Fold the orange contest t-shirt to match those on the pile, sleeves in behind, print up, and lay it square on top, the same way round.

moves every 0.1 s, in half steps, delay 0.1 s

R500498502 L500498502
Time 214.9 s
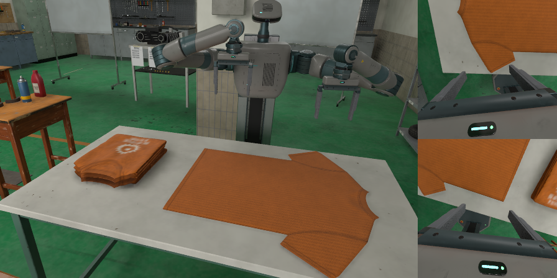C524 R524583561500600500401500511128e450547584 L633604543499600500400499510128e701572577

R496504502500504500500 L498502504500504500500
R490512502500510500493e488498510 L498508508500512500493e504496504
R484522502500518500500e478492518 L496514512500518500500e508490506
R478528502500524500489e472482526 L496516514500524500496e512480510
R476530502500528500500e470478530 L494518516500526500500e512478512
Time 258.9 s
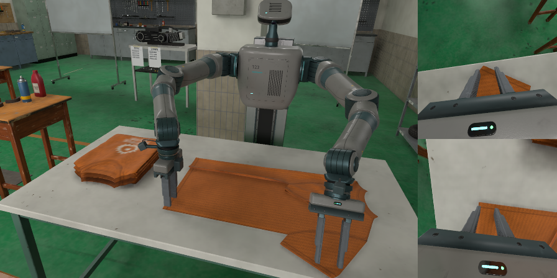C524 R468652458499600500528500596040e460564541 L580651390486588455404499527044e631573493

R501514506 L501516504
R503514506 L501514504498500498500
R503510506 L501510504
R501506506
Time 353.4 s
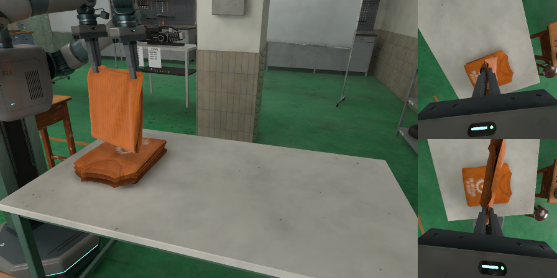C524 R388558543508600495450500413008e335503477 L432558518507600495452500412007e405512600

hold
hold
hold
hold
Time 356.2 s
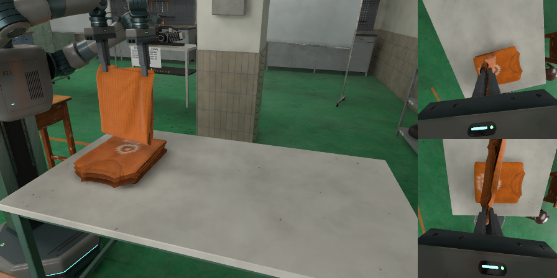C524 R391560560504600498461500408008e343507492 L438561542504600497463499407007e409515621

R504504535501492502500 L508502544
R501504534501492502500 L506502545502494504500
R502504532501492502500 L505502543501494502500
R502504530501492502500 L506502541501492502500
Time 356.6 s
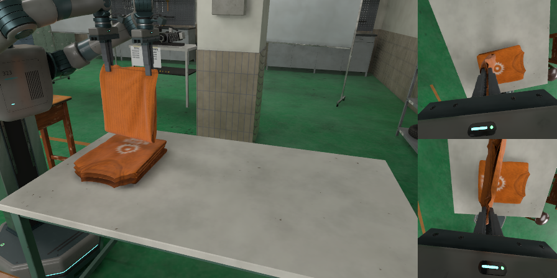C524 R392561566503600499465500407008e345508497 L439562549502600498466499406007e410516627

R503504529501492502500 L508502540501492502500
R503502529503494501500e510506528 L507504538503492501500
R503502527503494501500e509506527 L507504536503494501500
R502502525503494501500e509506527 L504502535503494501500
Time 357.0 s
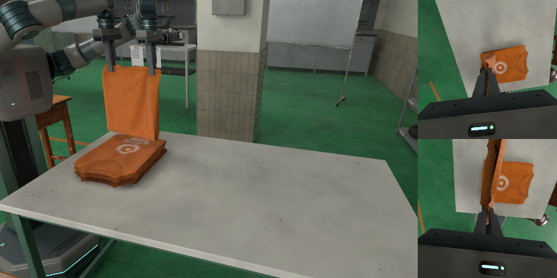C524 R394562571502600500468500405008e347509502 L441563556502600499470499405007e410518632

R501502523501494502500 L505500533501494502500
R503502523501494502500 L504500531e500502520
R500502522501494502500 L505502528501496502500
R499500518 L505502526501496502500
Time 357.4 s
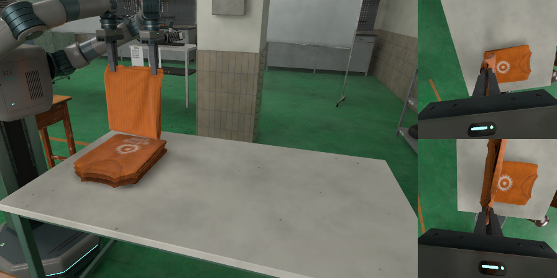C524 R395563575501600500471500404008e348509506 L443563562501600499472499404007e410518637

R498500516501496502500 L501502523501496502500
R497498514500496500500 L500502522
R498498510 L500500515500496500500
hold
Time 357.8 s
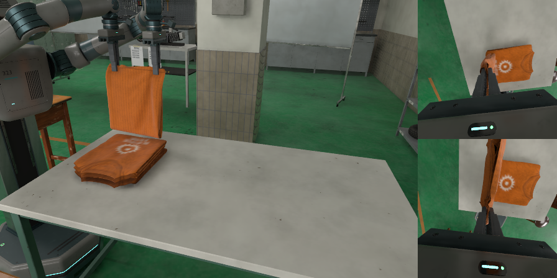C524 R395563578501600500472500404008e349510508 L443564565500600499474499404007e410519640

hold
hold
hold
hold
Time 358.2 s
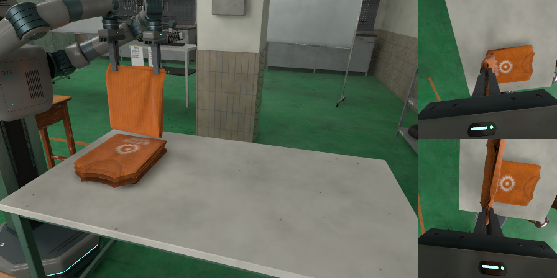C524 R395563578501600500472500404008e349510508 L443564565500600499474499403007e410519640

L495496498
R495498498
hold
L497496497
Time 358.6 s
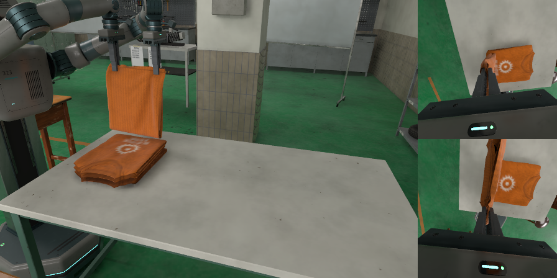C524 R395563578501600500472500404008e349510508 L443564565500600499475499403007e410519640

hold
hold
R496498500
hold
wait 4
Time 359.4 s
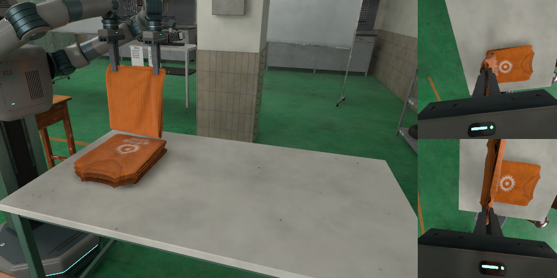C524 R395563578501600500472500404008e349510508 L443564565500600499475499403007e410519640

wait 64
R498502505 L498500505
R500506511 L500504511
R504512514 L503510512
R503514512 L503512512
R501516508 L501516508
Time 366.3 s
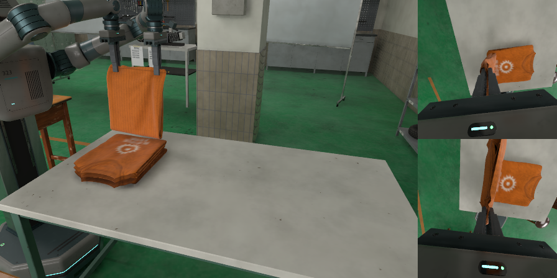C524 R396565580501600500472500404008e349511510 L444566567500600499474499403007e410520641

R498516505 L500516506
R496518502502498499500 L499518503502500499500
R496522500 L498520496
R495524487504498500500 L494522485504500498500
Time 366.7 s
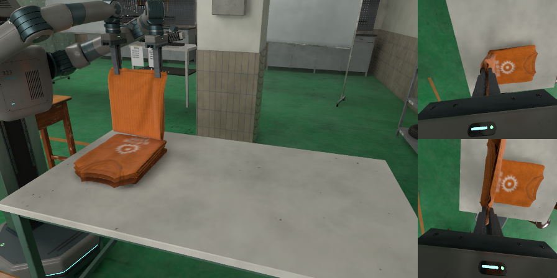C524 R396568581501600500473501404008e350513510 L444569568500600500474500403007e410522642

R490526476506500500500 L491526473506500498500
R487526464508500499500 L486526462508500499500
R482528458508500499500 L483528455508500499500e507500454
R480528452508498499500 L481528449508500499500
